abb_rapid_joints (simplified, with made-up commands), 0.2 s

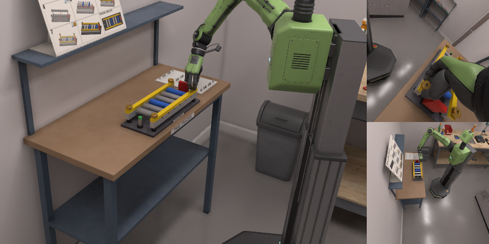R joints -58 120 93 34 54, 406 -390 89, 2 -8 -100, 28 96 -7, 26, tips 15 24 124, 24 65 126, 6 65 126, -10 40 66. Torso joints 782. Base. Camera 319 1519 964, 6 -87 -49, -99 -9 5
MoveAbsJ [-57.7,120.0,92.5,34.1,54.4], v10, fine, tool0;
g_MoveTo 25.5;
Set_thumb [14.9,24.5,124.4];
Set_index [24.1,64.7,125.5];
Set_middle [6.3,65.2,125.5];
Set_ring [-9.9,40.4,65.8];
Set_torso [781.8];
Set_base [0.0,0.0,0.0];

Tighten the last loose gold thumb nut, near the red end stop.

MoveAbsJ [-57.7,119.9,92.6,34.0,54.3], v10, fine, tool0;
g_MoveTo 22.0;
Set_thumb [15.0,22.6,124.2];
Set_index [24.1,58.7,125.5];
Set_middle [6.3,59.2,125.5];
Set_ring [-9.9,40.4,65.9];
